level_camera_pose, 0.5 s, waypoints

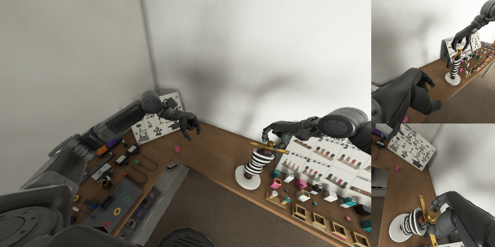R 365 413 340, 1 100 0, -38 0 93, 33, tips 15 23 124, 24 70 126, 6 71 125, -10 42 64, -22 40 58. L 35 389 365, 38 84 -39, -72 0 -69, 23, tips 15 -21 125, 15 -73 126, 6 -43 74, -10 -40 66, -21 -39 60. Base. Head 15 42. Camera 1495, 0 66 75, 100 0 0
R591603335501600500462500593033t500500500i500500500m500500500r500500500l500500500 L509597341538584461428500431023t500500500i500500500m500500500r500500500l500500500 B500500500 E500500

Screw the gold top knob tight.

R591604335500600500414500551033r500498502l501499502 Li500501500 E501500
